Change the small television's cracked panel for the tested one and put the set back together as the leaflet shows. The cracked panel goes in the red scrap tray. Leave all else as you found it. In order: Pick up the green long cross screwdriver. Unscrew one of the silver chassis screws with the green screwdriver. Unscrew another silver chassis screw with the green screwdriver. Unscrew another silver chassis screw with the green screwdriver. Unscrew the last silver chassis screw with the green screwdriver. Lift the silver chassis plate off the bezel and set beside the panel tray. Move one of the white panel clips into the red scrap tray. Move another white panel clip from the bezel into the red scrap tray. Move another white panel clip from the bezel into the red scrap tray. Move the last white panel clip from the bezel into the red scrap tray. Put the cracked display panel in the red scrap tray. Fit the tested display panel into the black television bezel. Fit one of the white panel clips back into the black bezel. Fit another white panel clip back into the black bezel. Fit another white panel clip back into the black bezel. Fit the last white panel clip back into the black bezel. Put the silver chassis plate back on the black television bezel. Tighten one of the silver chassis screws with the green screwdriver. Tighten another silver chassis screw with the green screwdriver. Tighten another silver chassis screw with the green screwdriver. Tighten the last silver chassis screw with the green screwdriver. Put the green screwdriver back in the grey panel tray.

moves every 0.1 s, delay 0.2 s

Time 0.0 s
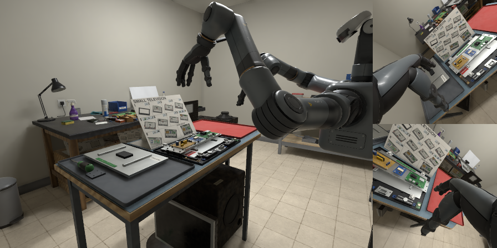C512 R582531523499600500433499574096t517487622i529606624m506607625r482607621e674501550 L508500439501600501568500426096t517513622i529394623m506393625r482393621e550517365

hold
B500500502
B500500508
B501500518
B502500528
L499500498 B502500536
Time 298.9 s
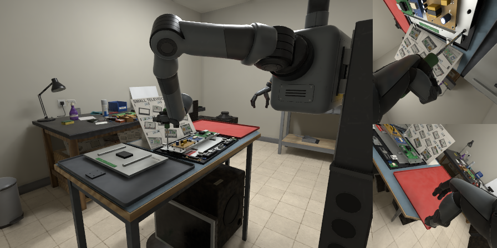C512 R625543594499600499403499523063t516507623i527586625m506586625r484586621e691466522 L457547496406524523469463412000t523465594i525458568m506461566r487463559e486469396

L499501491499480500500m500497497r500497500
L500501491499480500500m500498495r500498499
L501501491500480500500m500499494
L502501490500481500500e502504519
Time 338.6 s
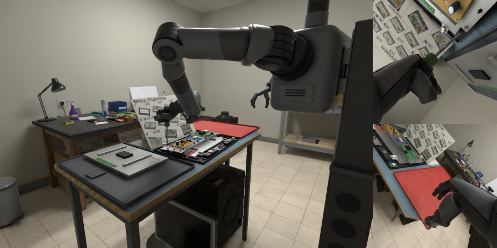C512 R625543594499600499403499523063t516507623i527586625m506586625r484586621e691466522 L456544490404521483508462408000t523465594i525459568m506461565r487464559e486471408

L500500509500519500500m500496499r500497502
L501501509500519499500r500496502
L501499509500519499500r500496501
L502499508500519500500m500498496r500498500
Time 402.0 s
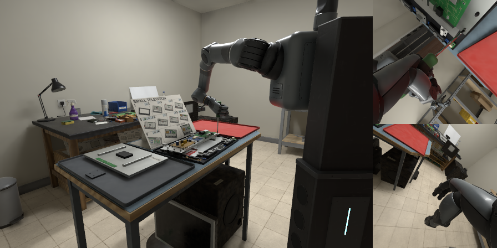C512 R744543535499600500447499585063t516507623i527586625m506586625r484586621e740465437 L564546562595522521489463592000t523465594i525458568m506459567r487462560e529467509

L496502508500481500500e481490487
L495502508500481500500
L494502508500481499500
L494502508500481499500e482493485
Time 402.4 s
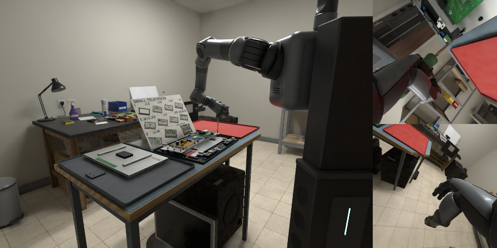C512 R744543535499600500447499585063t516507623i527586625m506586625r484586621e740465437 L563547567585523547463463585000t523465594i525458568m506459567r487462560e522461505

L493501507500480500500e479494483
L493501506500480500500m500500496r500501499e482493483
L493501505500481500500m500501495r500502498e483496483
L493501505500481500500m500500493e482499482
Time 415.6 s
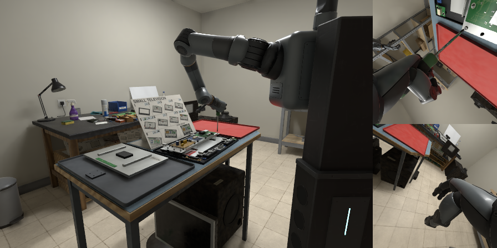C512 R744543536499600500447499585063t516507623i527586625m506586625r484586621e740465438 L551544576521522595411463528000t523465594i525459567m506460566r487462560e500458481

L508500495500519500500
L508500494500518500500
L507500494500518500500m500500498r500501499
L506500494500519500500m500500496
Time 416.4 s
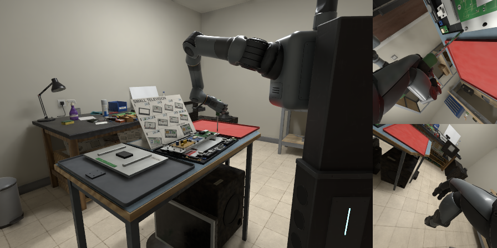C512 R744543536499600500447499585063t516507623i527586625m506586625r484586621e740465438 L559544570570522568441463572000t523465594i525459567m506460566r487463559e509459494

L504501492500519500500
L503501492500518500500
L502500492500518500500
L502499492500519500500
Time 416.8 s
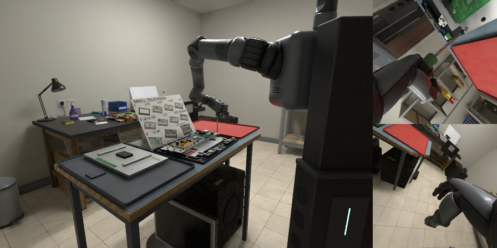C512 R744543536499600500447499585063t516507623i527586625m506586625r484586621e740465438 L562544566586522546464463585000t523465594i525459567m506461566r487463559e515463500

L502499492500519501500
L502500492500519501500
L501500491500519500500
L500501491500518500500
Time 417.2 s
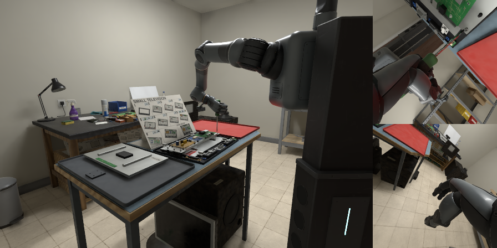C512 R744543536499600500447499585063t516507623i527586625m506586625r484586621e740465438 L563544561595522520489463592000t523465594i525459567m506461566r487463559e524466507

L499501493500515500500
L500500496500509500500
L500500498
hold
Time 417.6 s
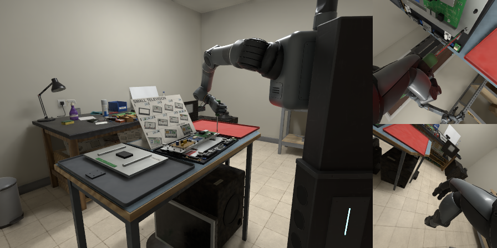C512 R744543536499600500447499585063t516507623i527586625m506586625r484586621e740465438 L563545557597523494514463592000t523465594i525459567m506461566r487463559e535471512

hold
L500501500
L500502501499500499500
L500503501
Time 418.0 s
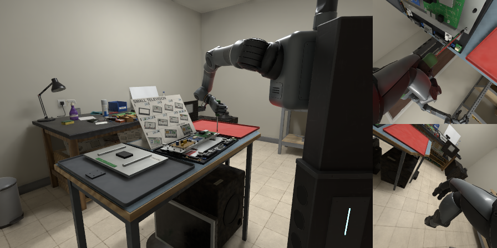C512 R744543536499600500447499585063t516507623i527586625m506586625r484586621e740465438 L563545556597522492516463591000t523465594i525459567m506461566r487463559e536471512

L500503500
L500503499
L499502499
L499501500
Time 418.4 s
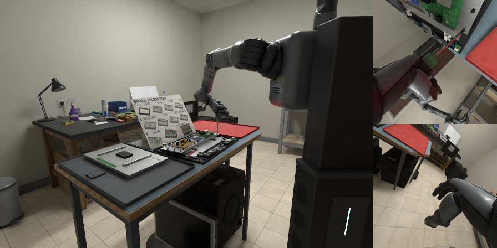C512 R744543536499600500447499585063t516507623i527586625m506586625r484586621e740465438 L563546557597521491516463592000t523465594i525459567m506461566r487463559e536474513

hold
L500500500
Lm500498498
L500500500500498500500m500497498
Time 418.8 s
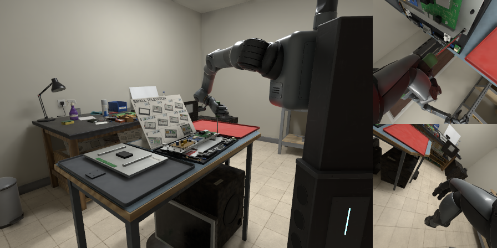C512 R744543536499600500447499585063t516507623i527586625m506586625r484586621e740465438 L563546557597521491516463592000t523465594i525459567m506461566r487463559e536474513

L500501502500494500500
L501502505500489500500m500497497r500499500
L501501507500484500500m500498496
L501501508500481500500m500498495
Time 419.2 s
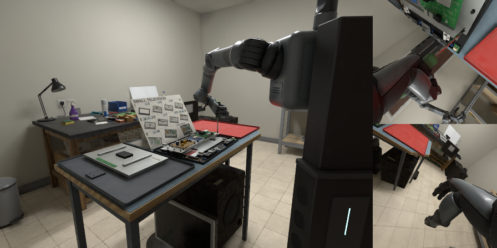C512 R744543536499600500447499585063t516507623i527586625m506586625r484586621e740465438 L564546558598521497510463592000t523465594i525459567m506460566r487462560e535473512

L500501509500480500500
L498500509500480500500
L498500509500480499500
L498501509500480499500
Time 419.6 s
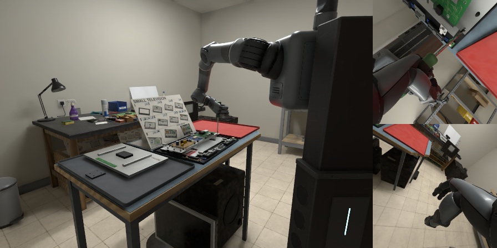C512 R744543535499600500447499585063t516507623i527586625m506586625r484586621e740465438 L564547562594522525485463592000t523465594i525459567m506460566r487462560e529467509

L496501509500480500500e481490487
L495500509500481500500e481491486
L495500509500481499500
L495501509500480499500e483493486
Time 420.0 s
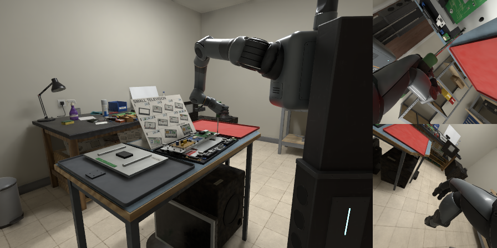C512 R744543535499600500447499585063t516507623i527586625m506586625r484586621e740465438 L562546567583522552458463583000t523465594i525459567m506460566r487462560e522461504

L494501508500480500500e481495483
L494501507500481500500e483496484
L494500507500481499500e484496484
L493500507501481499500e481499482
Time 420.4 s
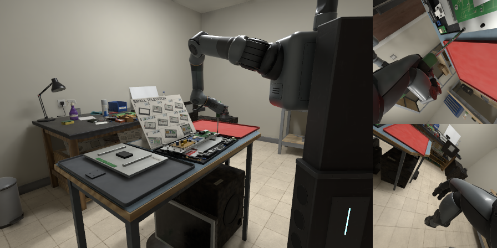C512 R744543535499600500447499585063t516507623i527586625m506586625r484586621e740465437 L559547572564522574436463567000t523465594i525459567m506460566r487462560e514458498

L491500506501481500500e482500481
L491500505501480500500
L492500504501480500500e483505482
L492501503501481500500e482508481
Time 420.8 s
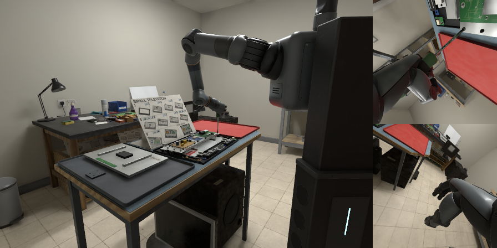C512 R744543535499600500447499585063t516507623i527586625m506586625r484586621e740465437 L555546575540522589419463545000t523465594i525459567m506460566r487462560e507457490

L491501503501481499500e484510482
L491501502500481499500
L491501501501481500500
L491502500501481500500
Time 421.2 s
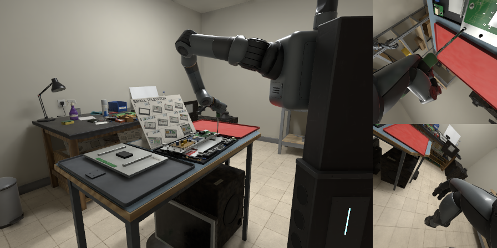C512 R744543535499600500447499585063t516507623i527586625m506586625r484586621e740465438 L550546577512522597409463519000t523465594i525459567m506460566r487462560e500459483

L491501500501482500500
L492501500501484499500m500499497r500500499e488526484
L492500500501485499500m500499496r500501499
L491500500502483500500m500498495
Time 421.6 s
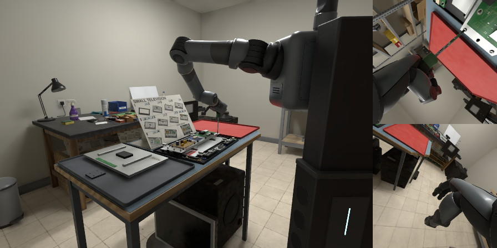C512 R744543535499600500447499585063t516507623i527586625m506586625r484586621e740465438 L546546577485522596407463494000t523465594i525459567m506460566r487462560e494467475

L491500500502481500500
L491500498501480500500r500500499
L491500497501479501500m500498494r500499499
L491501497501479501500
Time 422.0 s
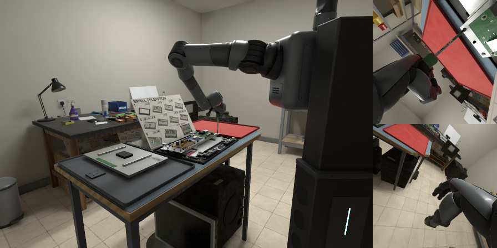C512 R744543536499600500447499585063t516507623i527586625m506586625r484586621e740465438 L541547576461522589411464471000t523465594i525459567m506460566r487463559e493472474

L491501497501480500500
L492501497501482501500
L495501498501487501500m500498498r500499500e508502513
L497501499500493501500
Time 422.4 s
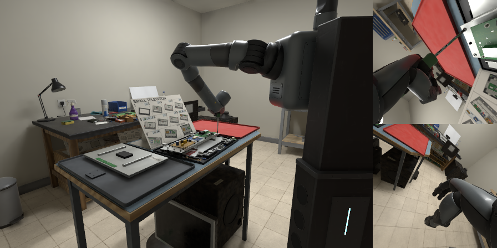C512 R744543535499600500447499585063t516507623i527586625m506586625r484586621e740465438 L536547574437522575423464447000t523465594i525459567m506461566r487463559e495473478

Lm500497497r500498500
L499501500
Lm500498495
L499501499501496500500
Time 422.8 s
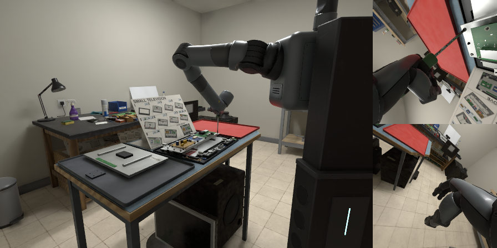C512 R744543536499600500447499585063t516507623i527586625m506586625r484586621e740465437 L535547573431522569428463441000t523465594i525459567m506460566r487462560e497473481

L496501497501489501500
L495501495501483501500
L495501494501481501500
L495501493501480501500
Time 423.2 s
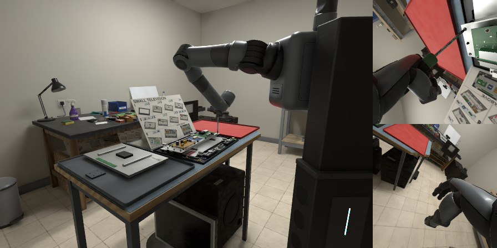C512 R744543535499600500447499585063t516507623i527586625m506586625r484586621e740465437 L534547572424522562435463434000t523465594i525459567m506460566r487462560e498473483

L495500492500480501500
L495499492500480501500
L496499492501480501500
L497499491501480501500e515506516
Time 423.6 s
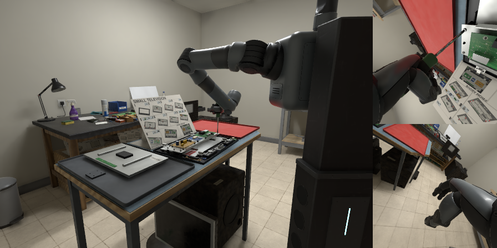C512 R744543536499600500447499585063t516507623i527586625m506586625r484586621e740465437 L531546568410522538456463418000t523465594i525459567m506460566r487462559e502477488

L497499491501480501500
L498500492501480500500
L498500492500480500500
L498500491500480501500
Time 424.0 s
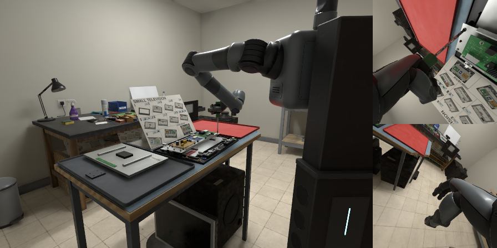C512 R744543536499600500447499585063t516507623i527586625m506586625r484586621e740464438 L529546563403522511482463409000t523465594i525459567m506460566r487462560e507479494

L500500491500480501500
L501500491500480501500
L501500491500480501500e515508511
L502500491500480501500e515504511
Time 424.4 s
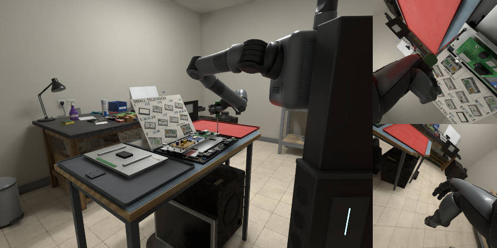C512 R744543536499600500447499585063t516507623i527586625m506586625r484586621e740464438 L529546558404522482509463408000t523465594i525459567m506460566r487462560e512484499

L503500492500481501500e519492515
L504500492500481501500e523480517
L504500492500480501500e525478517
L504500493500480501500e525482514
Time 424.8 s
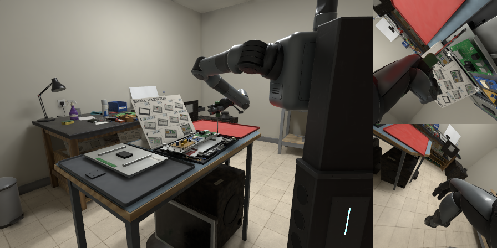C512 R744543535499600500447499585063t516507623i527586625m506586625r484586621e740465437 L530546553413522455535463414000t523465594i525459567m506460566r487462560e518484503

L505500493500481501500e524486512
Re500501499 L506501493500481501500e523489510
L505501494500480500500e522491509
L505500494500481500500e519493507
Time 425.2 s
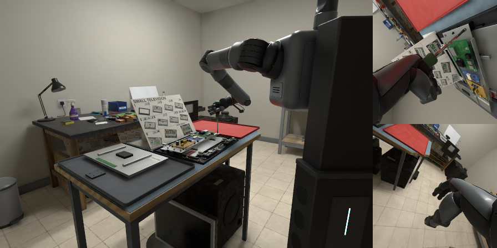C512 R744543536499600500447499585063t516507623i527586625m506586625r484586621e740464438 L533546549430522432558463428000t523465594i525459567m506460566r487462559e528476509

L506500495500481501500m500499497r500501500e520495507
L507500495499481501500m500499496e520497506
L507500495499481501500m500498495r500501499e520498506
Re500500500 L507500496500481501500e519499505
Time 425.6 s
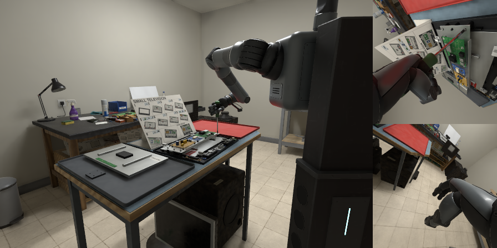C512 R744543536499600500447499585063t516507623i527586625m506586625r484586621e740465437 L537546545452522415577463447000t523465594i525459567m506460566r487463560e536473513

L507500497500481501500m500498494r500500499e520500505
L508500497499481500500r500499499e520502504
L508500497499481500500e522502504
L509500498500481500500e523503504
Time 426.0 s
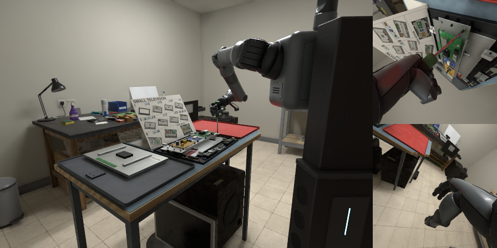C512 R744543536499600500447499585063t516507623i527586625m506586625r484586621e740465438 L541546543478522405589463472000t523465594i525459567m506461566r487463559e544472515

L509500498499481501500e525506503
Re500499500 L507500499499484501500e523507502
L504500500500492500500e513504501
Re500502500 L501500500e504502500
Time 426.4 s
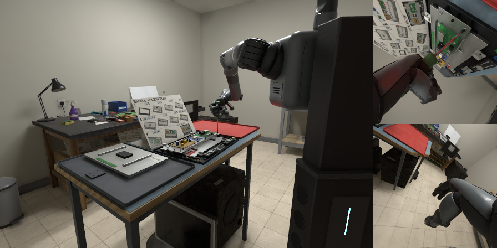C512 R744543536499600500447499585063t516507623i527586625m506586625r484586621e740465438 L546546542506522403593464498000t523465594i525459567m506461566r487463559e554473516

L499500500499500500500
hold
hold
L499496499500502500500
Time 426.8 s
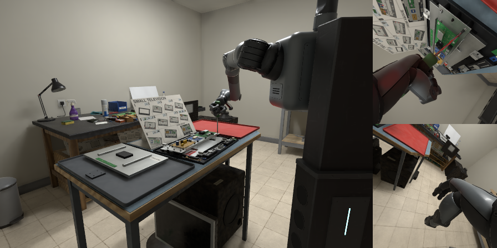C512 R744543536499600500447499585063t516507623i527586625m506586625r484586621e740465437 L547546542511522403593463502000t523465594i525459567m506461566r487463559e557474516

L498493500499505500500
L495493501499511500500e491490499
Re500500500 L492496501500516500500e486488498
L491498502501518500500
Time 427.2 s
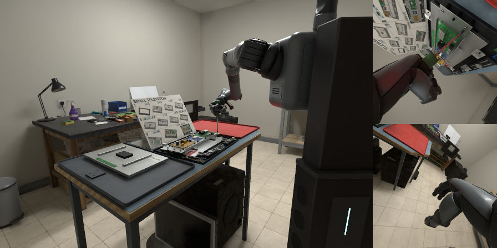C512 R744543536499600500447499585063t516507623i527586625m506586625r484586621e740465437 L546545542505521402593463497000t523465594i525459567m506461566r487463559e557472516

L491499502500519500500
L492499503500519500500
L493500503500519500500
L493499504501519500500
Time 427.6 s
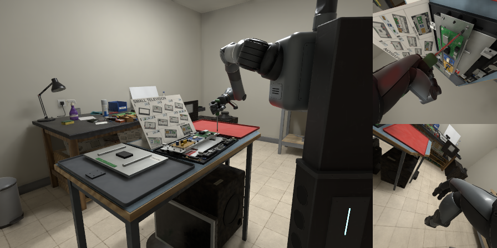C512 R744543536499600500447499585063t516507623i527586625m506586625r484586621e740465437 L541544543478521405589463472000t523465594i525459567m506461566r487463559e554467516

L492499505501519500500
L492499505500518500500e493488497
L493500505500518500500e488491497
L494501505500519499500e484493496
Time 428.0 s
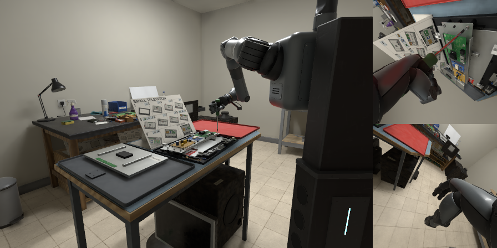C512 R744543536499600500447499585063t516507623i527586625m506586625r484586621e740465437 L537544545452521415577464448000t523465594i525459567m506461566r487463559e554460514

L494500506500519499500e486493496
L495500506500519500500e488492496
L495500506500518500500e483496496
L495501507500518500500e477500495
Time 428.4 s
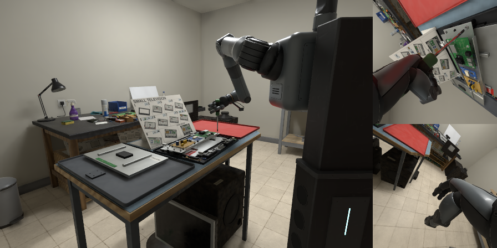C512 R744543536499600500447499585063t516507623i527586625m506586625r484586621e740465437 L533544549430521432559463428000t523465594i525459567m506461566r487463559e548457513

L495500507501519500500e478499494
L496500507501519500500e479499493
L497499507500518500500e476503493
L498499508500518500500e473506492
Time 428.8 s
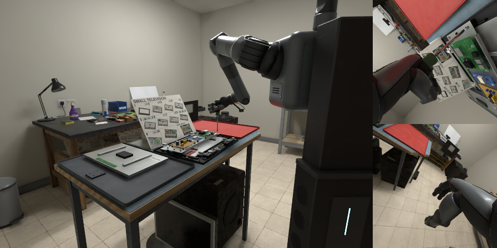C512 R744543536499600500447499585063t516507623i527586625m506586625r484586621e740465438 L530544553413521455536463414000t523465594i525459567m506461566r487463559e540456511

Re500502499 L499499509500519500500e473507490
L499501508500519500500e473508489
L499501508500519500500e473509488
L499500509500519500500e473509486
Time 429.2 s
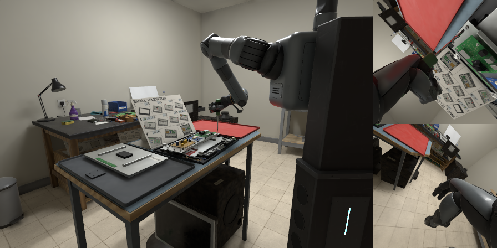C512 R744543536499600500447499585063t516507623i527586625m506586625r484586621e740465438 L529544557404521480511463408000t523465594i525459567m506461566r487463559e529458507

L499500508500519500500e473510484
L500500508500519500500e473511483
L500500509500519500500e474511482
L501500509500519500500e475511481
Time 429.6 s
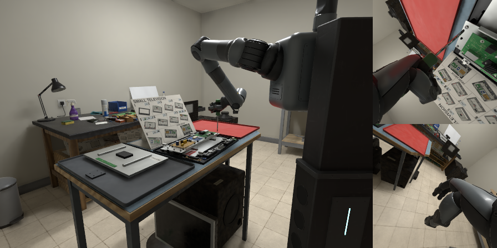C512 R744543536499600500447499585063t516507623i527586625m506586625r484586621e740466437 L529544562403521508484463408000t523465594i525459567m506461566r487463559e518462502

L502500508500519500500e477510480
L503500508500519500500e482504482
L504501508500519500500e486500484
L506501507500519500500e484502482
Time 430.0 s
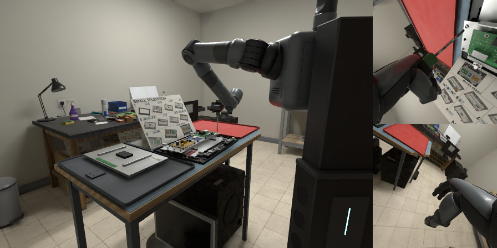C512 R744543536499600500447499585063t516507623i527586625m506586625r484586621e740465438 L530544567409521535459463417000t523465594i525459567m506461566r487463559e507467494

L505501507500519499500e485503481
L505501507500519499500
L505501506499518500500
L503501503499511500500
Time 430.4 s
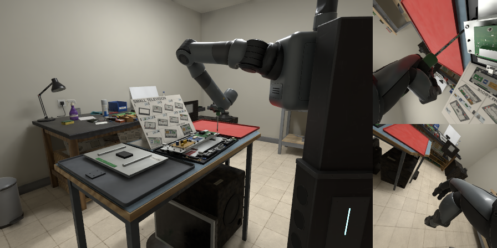C512 R744543536499600500447499585063t516507623i527586625m506586625r484586621e740465438 L533544572423521560437464431000t523465594i525459567m506461566r487463559e501468486

hold
hold
hold
hold
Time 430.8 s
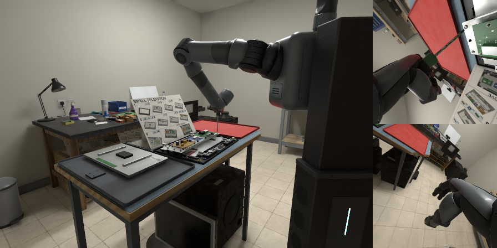C512 R744543536499600500447499585063t516507623i527586625m506586625r484586621e740465438 L535544573431521569429463440000t523465594i525459567m506461566r487463559e498467482

L499499500
L501499502500504500500
L505498504500512500500
L507499504500517499500
L507499503500519499500
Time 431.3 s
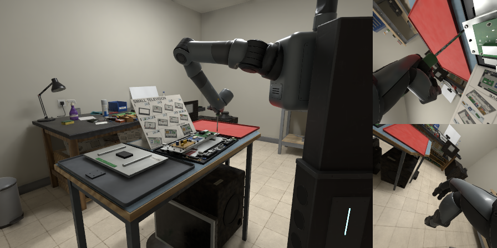C512 R744543536499600500447499585063t516507623i527586625m506586625r484586621e740465438 L535544574433521571427463442000t523465594i525459567m506461566r487463559e498467482

L508500502500520500500
L509500502500519500500
L509499502500519500500
L509499502500518499500e497500494
